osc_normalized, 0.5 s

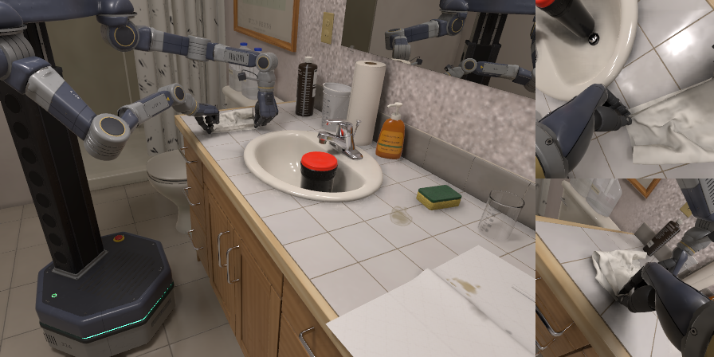R 364 279 816, 10 26 -96, 33 90 28, 0, tips 13 43 124, 16 54 126, 6 45 63, -10 43 56, -22 42 51. L 503 403 817, -45 29 -85, -63 57 53, 0, tips 14 -41 126, 18 -53 126, 7 -45 63, -10 -43 56, -22 -42 51. Camera 967 -859 1324, -27 83 -49, 94 33 3

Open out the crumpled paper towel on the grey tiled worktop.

[0.000, 0.000, 0.000, 0.000, 0.000, 0.000, 1.00, 0.000, 0.000, 0.000, 0.000, 0.000, 0.000, 0.000, 0.000, 0.000, 0.000, 0.000, 0.000, 0.000, 0.000, 0.000, 0.000, 0.000, 0.000, 0.000, 0.000, 0.000, 1.00, 0.000, 0.000, 0.000, 0.000, 0.000, 0.000, 0.000, 0.000, 0.000, 0.000, 0.000, 0.000, 0.000, 0.000, 0.000]
